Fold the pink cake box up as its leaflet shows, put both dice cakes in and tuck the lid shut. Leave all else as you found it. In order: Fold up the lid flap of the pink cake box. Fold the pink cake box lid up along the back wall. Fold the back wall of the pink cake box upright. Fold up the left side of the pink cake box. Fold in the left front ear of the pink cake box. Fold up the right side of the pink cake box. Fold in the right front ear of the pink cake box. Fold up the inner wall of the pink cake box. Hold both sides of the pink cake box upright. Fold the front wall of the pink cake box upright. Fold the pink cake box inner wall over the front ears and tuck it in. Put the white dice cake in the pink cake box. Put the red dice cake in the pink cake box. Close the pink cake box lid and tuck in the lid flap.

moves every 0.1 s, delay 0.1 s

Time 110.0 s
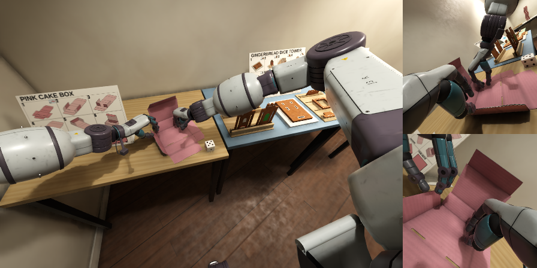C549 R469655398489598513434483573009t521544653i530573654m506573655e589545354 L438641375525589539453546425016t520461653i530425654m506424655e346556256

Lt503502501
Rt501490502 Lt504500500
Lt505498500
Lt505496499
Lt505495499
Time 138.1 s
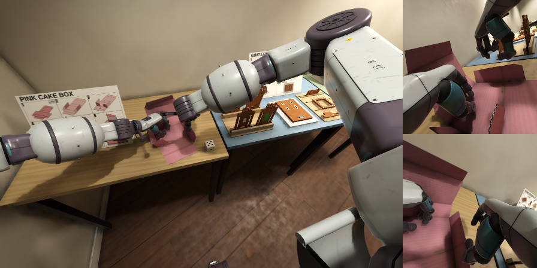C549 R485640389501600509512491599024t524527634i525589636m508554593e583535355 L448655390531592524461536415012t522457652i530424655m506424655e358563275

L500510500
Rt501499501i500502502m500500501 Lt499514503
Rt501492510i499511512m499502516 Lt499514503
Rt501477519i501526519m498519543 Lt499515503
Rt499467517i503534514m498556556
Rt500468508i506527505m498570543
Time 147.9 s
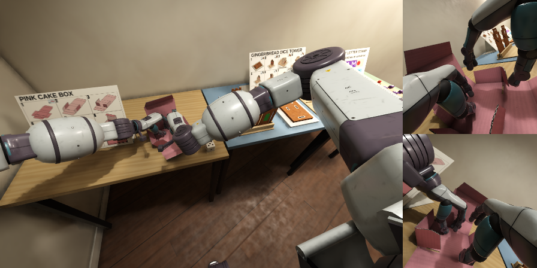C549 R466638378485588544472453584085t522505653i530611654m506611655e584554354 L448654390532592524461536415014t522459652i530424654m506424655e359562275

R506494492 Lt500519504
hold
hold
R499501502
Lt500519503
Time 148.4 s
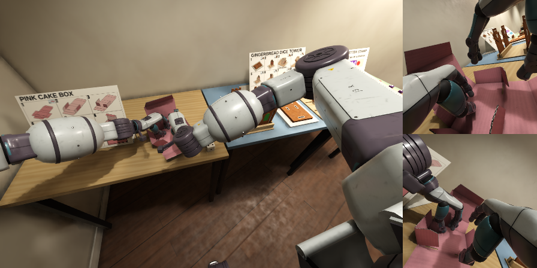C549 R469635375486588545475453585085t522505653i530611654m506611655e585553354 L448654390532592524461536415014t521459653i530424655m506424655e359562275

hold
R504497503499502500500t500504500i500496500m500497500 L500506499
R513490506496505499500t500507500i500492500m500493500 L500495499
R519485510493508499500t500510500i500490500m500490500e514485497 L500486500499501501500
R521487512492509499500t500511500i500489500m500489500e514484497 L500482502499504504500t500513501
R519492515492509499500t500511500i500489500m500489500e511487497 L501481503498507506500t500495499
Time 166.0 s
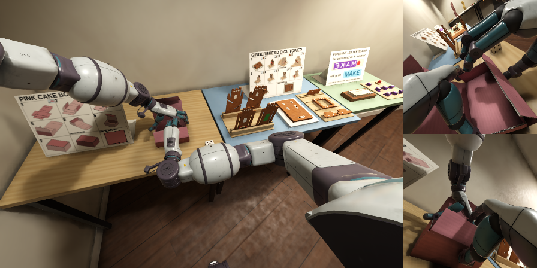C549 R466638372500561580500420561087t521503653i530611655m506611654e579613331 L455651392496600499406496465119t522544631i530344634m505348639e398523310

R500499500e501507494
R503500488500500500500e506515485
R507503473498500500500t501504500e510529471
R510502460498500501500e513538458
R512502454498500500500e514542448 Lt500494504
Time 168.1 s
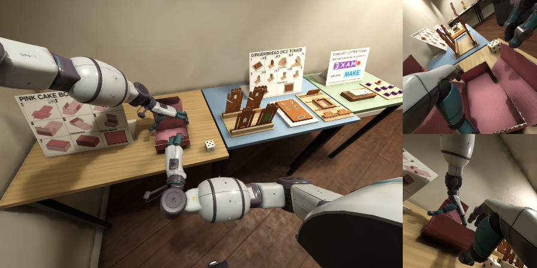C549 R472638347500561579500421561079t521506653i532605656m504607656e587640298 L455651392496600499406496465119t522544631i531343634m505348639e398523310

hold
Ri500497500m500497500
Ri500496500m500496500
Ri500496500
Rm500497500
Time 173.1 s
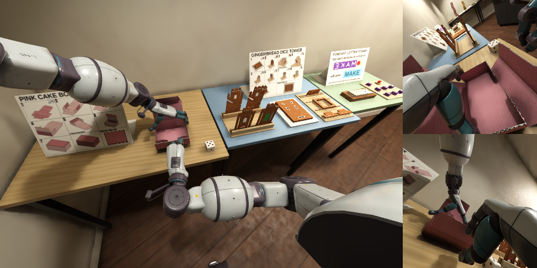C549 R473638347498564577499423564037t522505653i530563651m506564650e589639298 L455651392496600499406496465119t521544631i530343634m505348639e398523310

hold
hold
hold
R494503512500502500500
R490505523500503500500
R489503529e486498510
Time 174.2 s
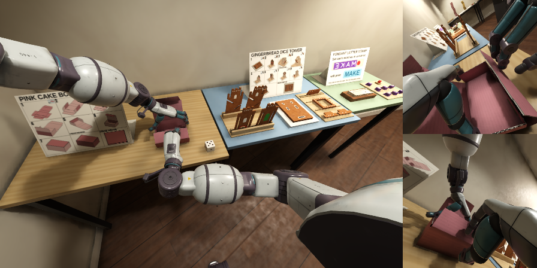C549 R467639364500564577501423564037t522505653i530562651m506564650e583637304 L455651392496600499406496465119t521544631i530343634m505348639e398523310

R494500524i501500500e495495509
R496500521498500500500e496495508
R497502517495500500500i501501500
R498501514493500500500i500502501
R499504512488500500500i499502501
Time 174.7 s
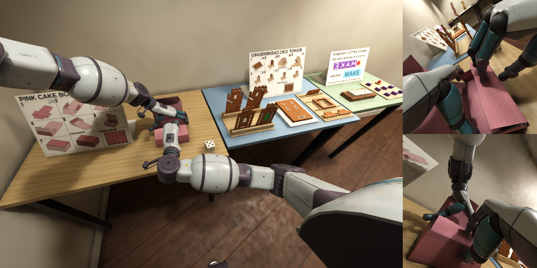C549 R465638374501568574501426568037t521505653i530562651m506564650e580635308 L455651392496600499406496465119t521544631i530343634m505348639e398523310

R500505511483500501500i498502501
R500506512481500501500e495496508
R500508512480499500500i499500500e495495509
R499508511481497500500i500498500e498494509
R498508510483495500500i501497499
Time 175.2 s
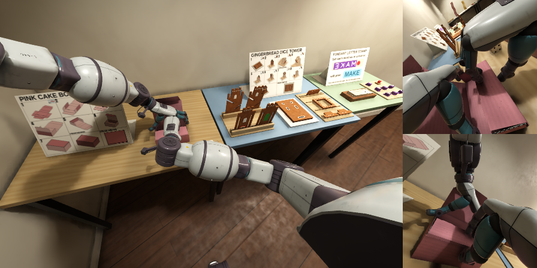C549 R465641378500587550500450587038t520505653i529563652m506564650e577633311 L455651392496600499406496465119t521544631i530343634m505348639e398523310

R498510508485493500500i502497499
R498512507487492499500
R498513506490492499500i500501500m501499501
R497511505492493499500m501499502
R498508503
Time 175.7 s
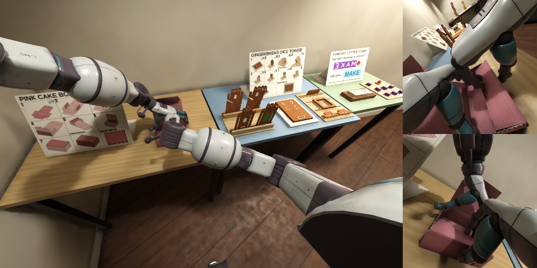C549 R464646379497595530489470595037t521504653i530561651m506563650e578630314 L455651392496600499406496465119t521544631i530343634m505348639e398523310

hold
R500504502500500501500m500501500
R500503502m500502499
hold
Ri500494496m500488492
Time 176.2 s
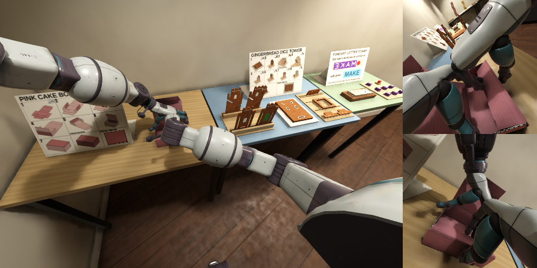C549 R463647380496597525486474596038t521504653i530562651m507563651e579630315 L455651392496600499406496465119t521544631i530343634m505348639e398523310

hold
Ri500494496
Rt501502500i500495496m501499500
Ri500496496m501503502
Ri500496496m500504503
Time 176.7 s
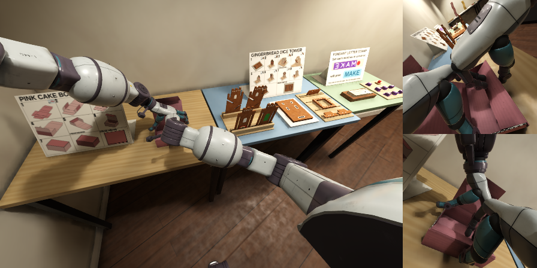C549 R463647380496597525486475596029t521504653i530554645m506553644e579630315 L455651392496600499406496465119t521544631i530343634m505348639e398523310

Ri500496497
hold
hold
hold
R501509486496497499500t501512500i500525512m499511507e506500497
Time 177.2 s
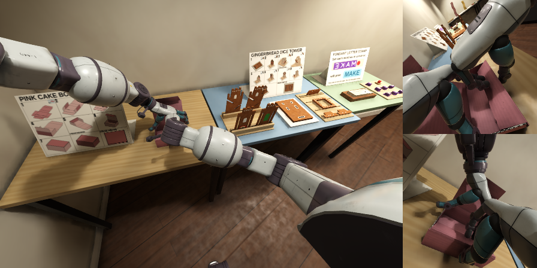C549 R463647380496597525486475596029t521504653i530550642m506557647e579630315 L455651392496600499406496465119t521544631i530343634m505348639e398523310

R502515473491494498500t501516500i500523512e510501495
R503514476491493498500m500508505
R502506489494495499500t500507500i498504502
R501502497495497499500t500509500i499493500m501492500
Rt500509500i500492499m500491499
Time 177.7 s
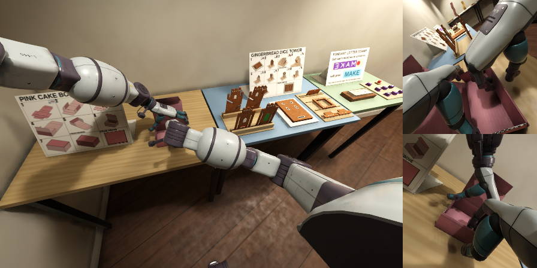C549 R464651371496599515477485596031t522520653i530572654m506570654e582629314 L455651392496600499406496465119t522544631i531343634m505348639e398523310

Rt500508499
R500503499499500500500t500505499i500495498m500493497
R500502499
Ri500497499
Lt501495504i498504503m500499499
hold
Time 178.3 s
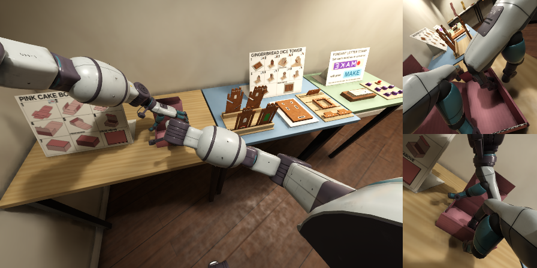C549 R464651371497599512476487596015t522530652i530566653m506565655e582629314 L455651392496600499406496466119t522544631i531343634m506348638e398523310

hold
hold
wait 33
L500501501500500500500
hold
L500501501
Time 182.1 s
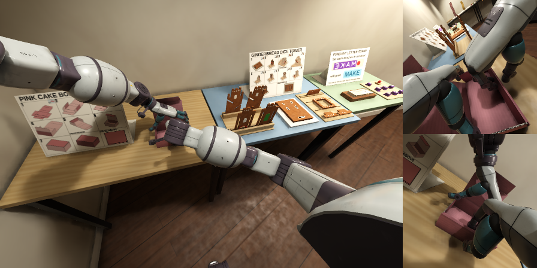C549 R464651371497599512476487596015t522530652i530565653m506565654e582629314 L456651392496600499406496466119t523543631i531343635m506348638e399522310

Rt500505500i500493499m500493499 L499502500t499496503
hold
Rt500505500 L500500500500500500500
Ri499495499m501495498
hold
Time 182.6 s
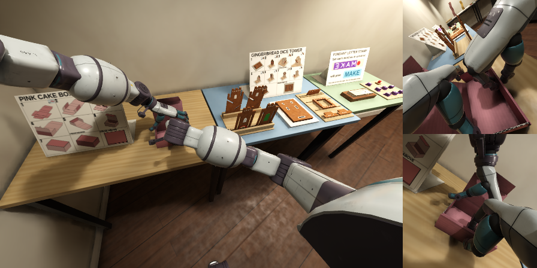C549 R464651371497599512476487596007t522534652i530561653m505561655e582629314 L456651392495600499406495467119t523542632i531344635m506348638e399522310

Lt498493504i499506503m500503502
hold
Lt499497502i499502502m500501501
Rm500497498 Lt501501500i500499500m500498499
L499502501t501502499i500499499m500497498
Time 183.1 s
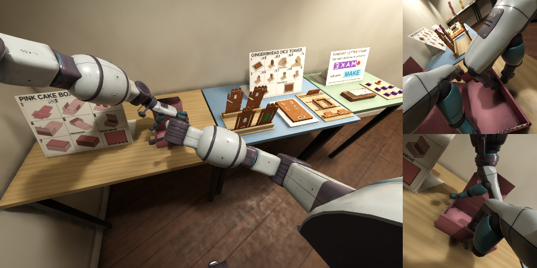C549 R464651371497599512476487596006t522534652i529561654m506561655e582629314 L456651392494600499406494467119t522541633i531345636m506350639e400521310

Lt501502498i500499498m500497497
Lt500502498i499499498m500497497
Rt500506499i500496499 Lt500502498i499498498
Ri500494498 Lt500505496i499495495m500495495
Rm500498499 Lt500505496i500496496m500496496
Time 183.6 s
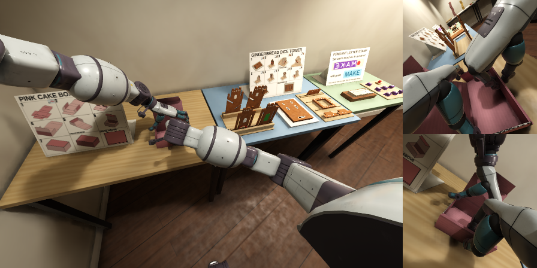C549 R464651371497599512476488596006t522534652i529560654m506560654e582629314 L456651392495600499406495466119t523544630i531342633m506345636e399522310

Rt500506499 Lt499502498
Lt499501500i499500500m500498499
L499495500500499498500t499500500i499501501e491503496
L498485501500498497500m500498500e483501491
L490475499501500495500t499499500e468503482
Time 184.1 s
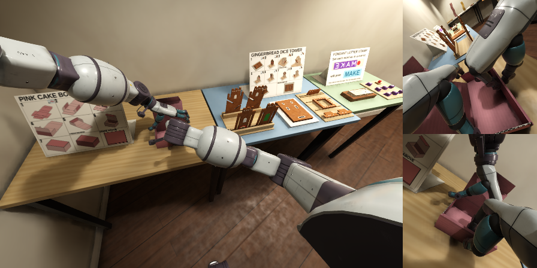C549 R464651371497599512476488596005t522534652i530559654m505560654e582629314 L455649392497600499406497465119t522545630i530339630m506341632e398522309

L479468496503502492500i500501500e452510472
L465470491504500490500e443513463
L457476487504495490500e445510459
L457483484503491490500e450507457
L462489482503488490500
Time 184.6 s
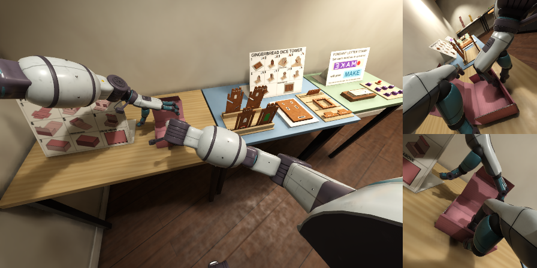C549 R465651371497599512476488596005t522534652i530559654m505560654e583629314 L442635388510599505408511463119t521544630i530340630m506340632e376525295

L469493481504486491500
L476494482504485492500
L480496482504485493500
L482498482504485494500
L486499485504488495500
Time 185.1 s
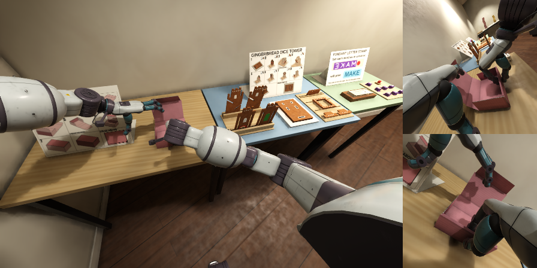C549 R464651371497599512476488596005t522534652i530559654m505560654e582629314 L430632381521597515421525444119t521544630i530340630m506340632e356528273

Rt501506499m501499500 L493499493502493497500
hold
hold
hold
hold
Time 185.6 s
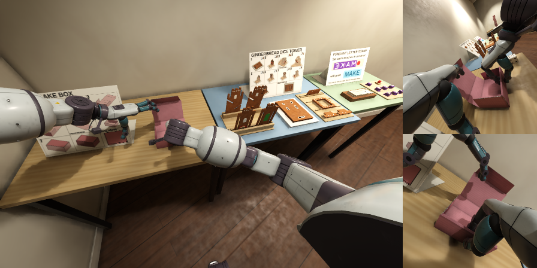C549 R464651371497599512476488596005t522534652i530559654m506560654e582629314 L426631377523595520429530437119t521544630i530340630m506340632e350530265

Lt500498503i500503505m500502501
Lt504490510i500509511m500508508
Lt500479517i500523519m500517515
Lt501475518i500525518m500520517
Lt501480512i500520512m500521514
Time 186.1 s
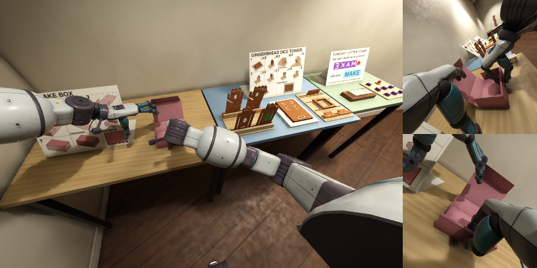C549 R464651371497599512476488596005t522534652i530559654m506560655e582629314 L426631377523595520429530437119t522531643i530354645m506351643e351530265

Lt503488506i500512506m500515509
Lt499494502i500505502
Lm500504502
L501500499t497497501i500501500m500503500
L502500495498498499500t499494501i500504501m500506500
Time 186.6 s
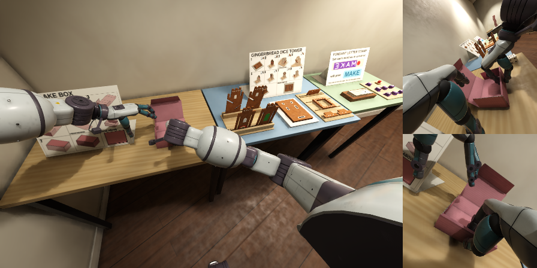C549 R464651371497599512476488596005t522534652i530559654m506560655e582629314 L426631377523595520429530437119t522513652i530371654m506369655e351530265

L504499491497496498500t499491501i500507500m500509500
L505499489496494498500t500489501i500507500m500511500
L505499489496494498500t500490500i500506499m500511500
L506499490496494498500t500490500i500507499m500511500
L507499490496494498500t500489500i500509500m500511500
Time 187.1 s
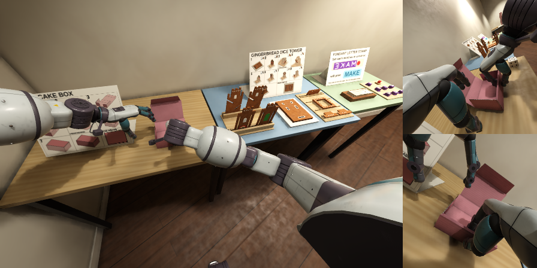C549 R464651371497599512476488596005t522534652i530559654m506560655e582629314 L429631372524596517435529430096t522500653i529383655m506383654e350526264

L508499492496494498500t500489500i500510500m500511500
L508500492496494498500t500488500i500511500m500511500
L510501494496494498500t500489500i501511500m500511500
L511501495496494498500t500490500i501511500m500511500
L512502497497494498500t500491500i500510500m500511500
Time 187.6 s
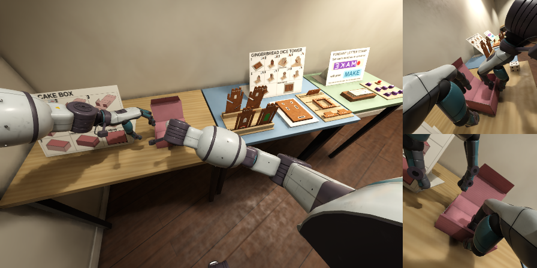C549 R464651371497599512476488596004t522535652i530559654m506560654e582629314 L432631368526596513443526422066t521485653i529398655m506399654e351521264

L512503498497494499500t500491500i500511500m500511500
L512505499497494499500t500491500i500511500m500511500
L514504501497494498500t500491500i500511500m500511500
L516506501497493498500t500490500i500511500m500511500
L516507502498493498500t500490500i500511500m500511500
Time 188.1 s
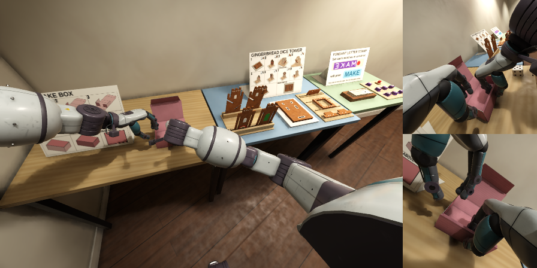C549 R464651371497599512476488596004t522535652i530559654m506560654e582629314 L440632367528595511454523414032t521470653i530416655m506418655e355519269

L516507502498493499500t500489500i500506500m500505500
L515509502497494498500t500497500i500506500m500504500
L512511502498495499500t500496500
L508516501499496499500t500499499i500503499
L504515501t500493498i500505498m500503499
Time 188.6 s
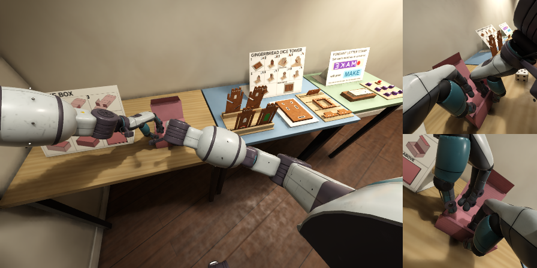C549 R464652371497599512476488596004t522535652i530559653m506560654e582629314 L446636368530595510463521409014t522460653i530426655m506426655e358520275

Rt501507499 L501513500t500498500i500500499m500501500
L500510500t500498500i500501500
L500510499t500497499i500502499m500501499
L500510500t499503501i500499501m500499500
L499508500
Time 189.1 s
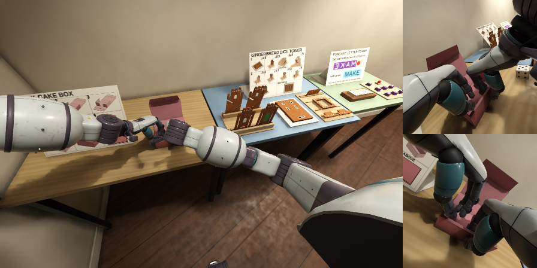C549 R464652371497599512476488596004t522535653i529558653m506560654e582629314 L448643368530595510465521408003t522452651i530430653m506428654e358526276

L499505500t500507502
Ri500497499 L499503500t500506502
hold
hold
L500501500
